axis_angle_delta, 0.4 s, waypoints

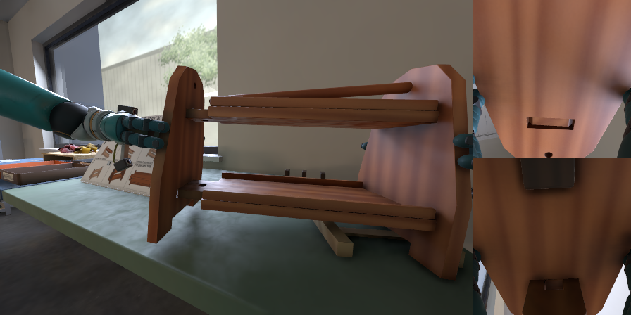R 489 -174 152, -13 99 3, -99 -13 -1, 126, tips 0 -79 143, 12 83 141, -12 77 144. L 437 191 170, 12 -98 -14, 99 12 0, 126, tips 0 80 143, 12 -81 142, -12 -76 145. Base. Head 14 6. Camera 177 24 161, 96 25 -10, 25 -97 0

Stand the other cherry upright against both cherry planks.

right position: 0.1 -0.2 -0.6; rotation: 0.25 0.64 -0.72 0.7; thumb: 0.0 2.9 0.8; index: 0.0 -1.6 0.6; middle: 0.0 -2.9 0.8
left position: 0.2 -0.1 0.0; rotation: -0.69 0.44 0.58 0.8; thumb: 0.0 -2.8 0.8; index: 0.0 1.5 0.6; middle: 0.0 2.5 0.7
base: 0.0 0.0 0.0
